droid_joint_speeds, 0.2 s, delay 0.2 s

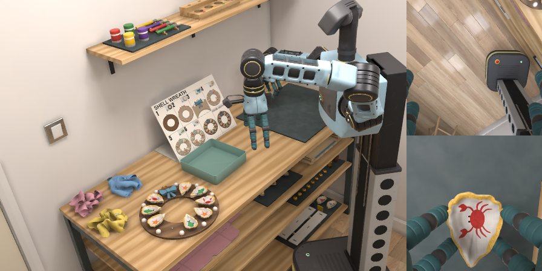R joints -48 50 58 84 64 -89 15, 189 -675 110, 0 -1 -100, 61 -80 1, 46, tips 19 -30 131, 19 32 131, -19 25 130, -19 -24 130. L joints -17 141 28 76 -43 102 -78, 451 356 525, 0 0 -100, 0 -100 0, 112, tips 19 66 131, 19 -66 131, -19 -66 131, -19 66 131. Torso joints 773. Base. Camera 640 1492 1242, -2 -85 -53, -99 9 -10

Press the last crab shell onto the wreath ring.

[0.10, -0.04, -0.37, 0.68, -0.09, -0.09, 0.50, 0.71, 0.000, 0.000, 0.000, 0.000, 0.000, 0.000, 0.000, 0.000, 0.000, 0.000, 0.000, 0.000, 0.01, 0.00, 0.00, 0.01, 0.00, 0.00, 0.00, 0.00, 0.000, 0.000, 0.000, 0.000, 0.000, 0.000, 0.000, 0.000, 0.000, 0.000, 0.000, 0.000, 0.000, 0.000, 0.000, 0.00]
